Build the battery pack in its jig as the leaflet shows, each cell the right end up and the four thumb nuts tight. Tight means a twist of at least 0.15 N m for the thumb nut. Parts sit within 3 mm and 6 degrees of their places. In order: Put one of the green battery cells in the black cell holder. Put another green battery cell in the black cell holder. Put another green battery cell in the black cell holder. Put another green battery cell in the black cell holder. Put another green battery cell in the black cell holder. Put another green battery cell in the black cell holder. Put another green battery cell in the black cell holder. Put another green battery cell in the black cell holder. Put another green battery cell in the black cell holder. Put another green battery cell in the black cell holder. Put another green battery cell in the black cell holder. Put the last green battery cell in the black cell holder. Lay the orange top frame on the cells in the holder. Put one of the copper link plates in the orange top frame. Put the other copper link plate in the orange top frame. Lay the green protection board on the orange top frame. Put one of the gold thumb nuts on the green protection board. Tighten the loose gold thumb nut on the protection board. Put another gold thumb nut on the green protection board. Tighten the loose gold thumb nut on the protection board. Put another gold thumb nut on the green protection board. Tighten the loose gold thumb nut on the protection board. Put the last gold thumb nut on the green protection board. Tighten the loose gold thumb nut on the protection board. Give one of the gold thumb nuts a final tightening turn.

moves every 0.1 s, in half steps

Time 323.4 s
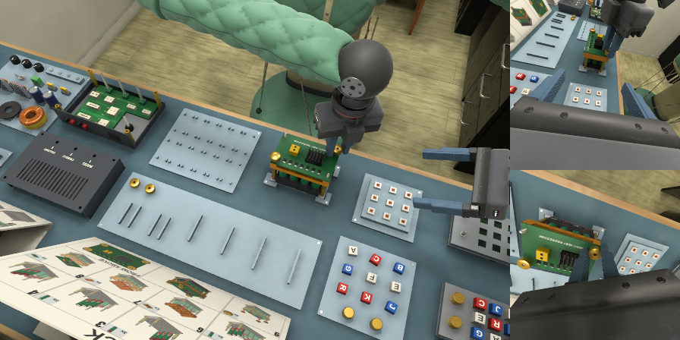C559 R538651356501600499600499506021e432587427 L569640334415540534537500593096e703629406

R497496503500614500500e515476499
R497496503500614500500
R497496503500614500500e517476500
R497496503500614500500
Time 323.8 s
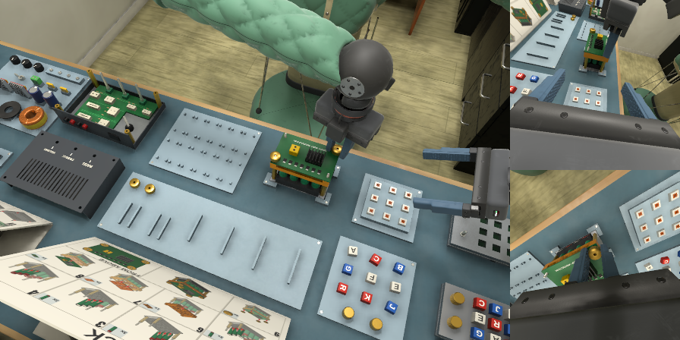C559 R537651357500600499572499431021e434581429 L569640334415540534537500593096e703629406

R496496501500612500500e520474501
R496496501500614500500
R496496501500616500500
R499496503500614500500e525468499
